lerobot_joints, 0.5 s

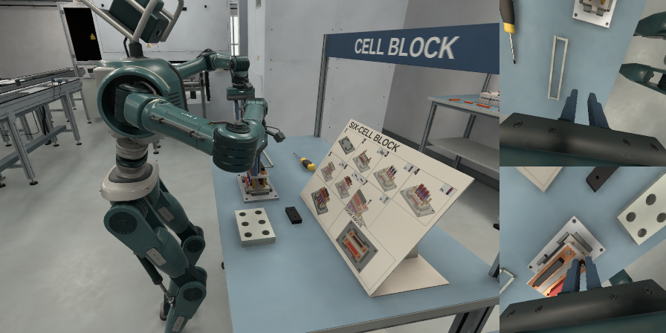R joints 76 47 -82 122 -99 93 -75, 373 -158 97, 0 0 -100, -51 -86 0, 11. L joints 106 47 -96 120 -77 90 -17, 375 160 202, 0 0 -100, -100 0 0, 20. Torso joints 429. Base. Camera 208 -950 484, 16 89 -42, 98 -18 -1
{"right_j1.pos": 75.8, "right_j2.pos": 46.5, "right_j3.pos": -81.8, "right_j4.pos": 121.6, "right_j5.pos": -99.5, "right_j6.pos": 93.2, "right_j7.pos": -75.0, "right_grip.pos": 10, "left_j1.pos": 106.4, "left_j2.pos": 46.7, "left_j3.pos": -95.7, "left_j4.pos": 120.3, "left_j5.pos": -77.2, "left_j6.pos": 89.8, "left_j7.pos": -17.0, "left_grip.pos": 18, "t1.pos": 429.2, "forward.pos": 0.0, "left.pos": 0.0, "turn_left.pos": 0.0}

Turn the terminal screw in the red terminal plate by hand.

{"right_j1.pos": 73.5, "right_j2.pos": 46.7, "right_j3.pos": -79.1, "right_j4.pos": 122.1, "right_j5.pos": -100.3, "right_j6.pos": 94.8, "right_j7.pos": -36.0, "right_grip.pos": 0, "left_j1.pos": 106.4, "left_j2.pos": 46.7, "left_j3.pos": -95.7, "left_j4.pos": 120.3, "left_j5.pos": -77.2, "left_j6.pos": 89.8, "left_j7.pos": -17.0, "left_grip.pos": 18, "t1.pos": 429.2, "forward.pos": -0.1, "left.pos": 0.1, "turn_left.pos": 0.0}
